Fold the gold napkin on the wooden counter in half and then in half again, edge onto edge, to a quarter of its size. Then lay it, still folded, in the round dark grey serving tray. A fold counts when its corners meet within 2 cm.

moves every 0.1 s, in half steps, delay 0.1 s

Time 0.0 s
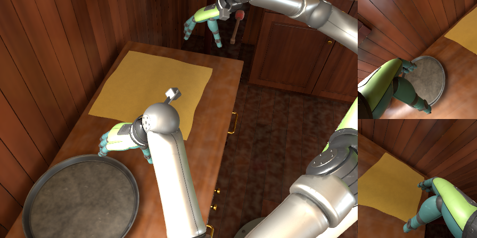C551 R517660473500600500408499540096t515488623i521606624m504606625r487607622l472604602e614646489 L466665363500600500592501461096t515512623i521394624m504394625r487393622l472396602e512655280

hold
Lm500502500
Li498500500m500519499r500511501l500502501
Li496500500m500544485r500542494l502524507
Li495500500m502556462r502564467l506554496
Lm502542456r503552448l507562468
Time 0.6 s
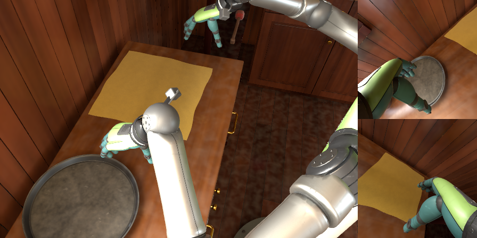C551 R517660473500600500408500540096t515488623i521606624m504606625r487607622l472604602e614646489 L466665363500600500592501461087t515512623i518395624m504426618r487421620l473410608e512655280

Li498500500m502519468r502525456l504539454
Ll502512462
Lm500501493
Lm500500495r500500495l501500494
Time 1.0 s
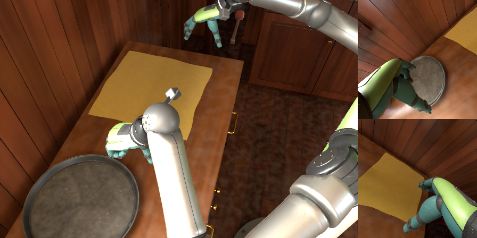C551 R517660473500600500408500540096t515488623i521606624m504606625r487607622l472604602e614646489 L466665363500600500592501461072t515512623i516395624m506457579r490461571l478461563e512655280

Rm500498500 Lr500500498l500500498
Ri498500500m500481499r500489501l500498501 Lr500500498l500500499
Ri496500500m500456485r500458494l502476507 Lr500500498
Ri495500500m502444462r502436467l506446496
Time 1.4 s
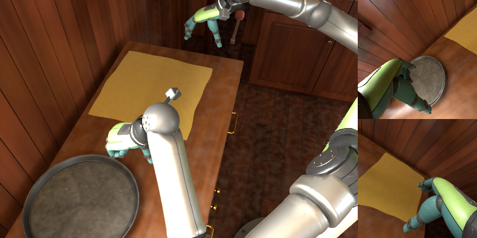C551 R517660473500600500408500540096t515488623i520606624m504595625r487600622l472603603e614646489 L466665363500600500592501461072t515512623i516395624m506456574r490461568l479461560e512655280

Rm502458456r503448447l507438468
Ri498500500m502481468r502475456l504461454 Lr500499499
Rl502488462
Rm500498493
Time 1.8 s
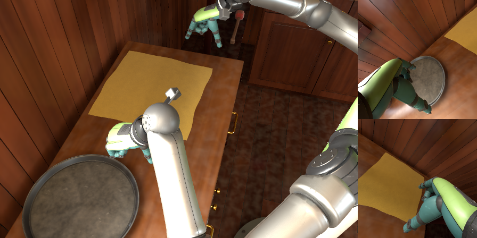C551 R517660473500600500408500540071t515488623i516604624m506544580r490539572l478538570e614646489 L466665363500600500592501461072t515512623i516395624m506456574r490460566l479461560e512655280

Ri499499500m500500495r500501495l501500494
R498514510t500506501i499494501 L506514524t500494501i499505501
R491536524500498500500t500511501i500489501l500500499 L516532561500498500500t500489501i499511501
R488552536500496500500t500512501i500486501 L524544586500496500500t500488501i500512501
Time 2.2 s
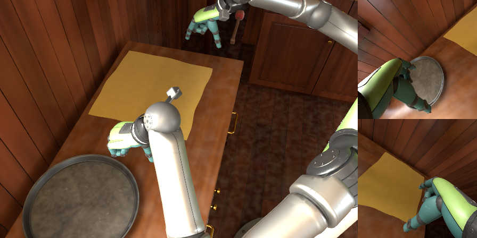C551 R517662474500600500408500539066t515491624i515601625m506544574r490540567l479539560e614647489 L467667367500600501592501461067t515509624i515398625m506456574r490460566l479461560e511657282

R489554538500496500500t500513500i500487500 L526548591t500487500i500513500
R490554535t500513500i500487500 L526548587498496501500t500487500i500513500
R488556536500496500500t500513500i500488500 L524550588t500487500i500513500
R488558536t500507500i500494500 L524552588500498500500t500496500i500503500
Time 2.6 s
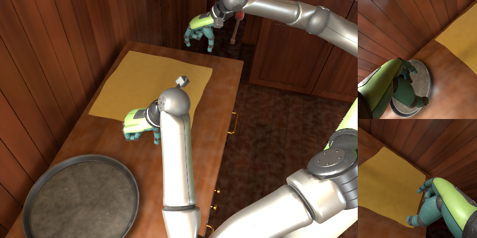C551 R514674482500600500407500537042t515507624i515584625m506544574r490540567l479539560e616653490 L472677386500600500593500464042t515493624i515415625m506456574r490460566l479461560e504670301

R488558536501496502500t500505500i500495500 L525554585500496500500t500485499i501514499m500500498r500500499l500500499
R487558534t500503500 L525554585t500499500i500503500m501500500r500500501l501500500
R489560534500498500500t500503500i500498500 L525554583500496500500t500497500i500503500m500500501r500500501
R490558531500496500500t500501500i500498500e501518497 L523554580t501490499i501510499m500501500r500500499l500500499
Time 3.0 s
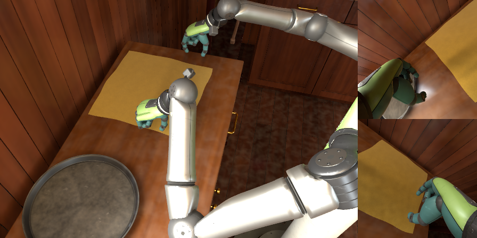C551 R511686490500600500406500535032t515514624i515578625m506544574r490540567l479539560e617659489 L477689405500600500594500466028t515483624i515425625m506456573r490460566l479461559e503679318

R490558531t501508499i501490499m500500499r500500498l500500499 L522552578501498502500t500499500i500499500m500500501r500500499l499500500
R490554531501498502500t500502500i499500500m501500500r500500499l501500500 L520550574501498502500r500499500l500500501
R491554528i500502500 L521550570500498500500r500500501l501500501
R491552528501496502500m500500501l500500501 L519548566500496500500l501500500
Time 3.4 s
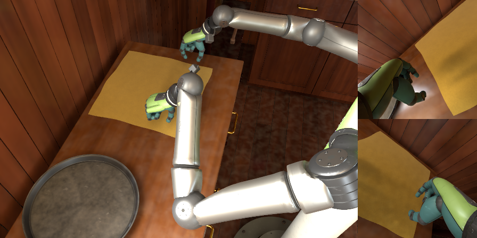C551 R508699497500600500405500532025t516518624i515574625m506544574r490540566l479539559e616663488 L481700422500600500595500468027t515482624i515424625m506457575r490460566l478461560e505686334

R490550526 L520546563
R491550524500498500500 L518546560501498502500
R493548523500498500500 L516544559
R494536516 L513532543
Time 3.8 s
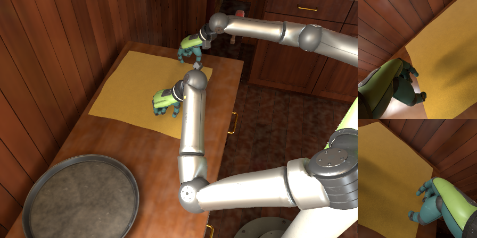C551 R506710503500600500405500530028t515517624i515577625m506544574r490540566l478539560e614667485 L485710435499600500595500470029t515483624i515423625m506456575r490460566l479461560e509691346

R497514508 L506514517
L501504502502498499500
hold
L500500500500500500500
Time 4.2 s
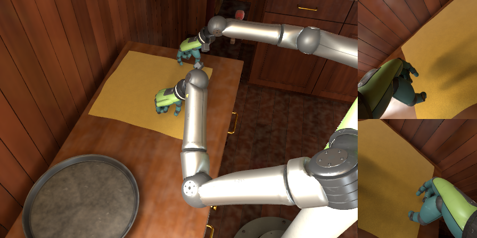C551 R506713504500600500405500530028t515517624i515577625m506544574r490540566l478539560e613669484 L486714439500600500596500470029t515483624i515423625m506456575r490460566l479461560e511692350

R500514500 L499514498e497498493
R501536497 L501536497
R501546497 L501544497
R502540499 L501538497
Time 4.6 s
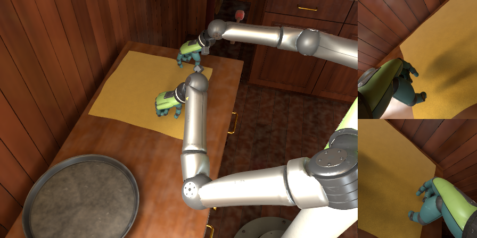C551 R506718504500600500405500530028t515517624i515577625m506544574r490540566l478539560e613671483 L486719439500600500595500470029t515483624i515423625m506456575r490460566l479461560e511693349

R500528500 L499528498
R500522500 L500522500
R500514500 L500514500
R500506500
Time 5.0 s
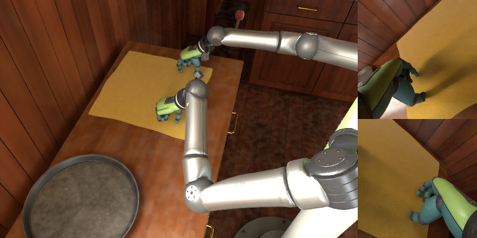C551 R506724504500600500405499530029t515517624i515577625m506544574r490540566l478539560e613674482 L486724439499600500595501470029t515483624i515423625m506456575r490460566l479461560e512695348

hold
Rt500499500
Lt500501500
R507506492 L506506493i500500501
R518506481e526504514 L518506481
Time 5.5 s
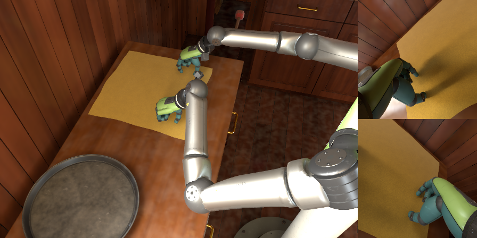C551 R506724504500600500405500530029t515516624i515577625m506544574r490540566l478539560e613674482 L486724439499600500595501470029t515483624i515423625m506456575r490460566l479461560e512696348

R528506470500498500500 L529506467
R534506465t501498501i499500501 L535506460499498498500
R538506458 L539506456t500498500m500500499
R541506455 L542506452t501492500i501509499m500500498r500500498l500500499
